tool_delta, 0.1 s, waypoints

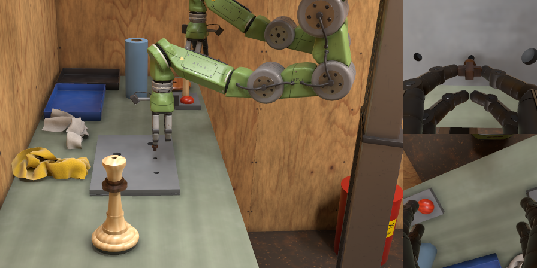R 4 518 1906, 0 100 0, -24 0 -97, 126, tips 18 -74 147, 18 74 147, -18 74 147, -18 -74 147. L -90 649 1540, 0 100 0, -10 0 99, 25, tips 18 20 146, 18 -21 146, -18 -8 142, -18 8 142. Base. Camera 735, 2 38 93, 100 -4 0

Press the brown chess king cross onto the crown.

R500501500500500500500 L503489477500500500485t500490497i500513496m500500500r500500500 B500500500
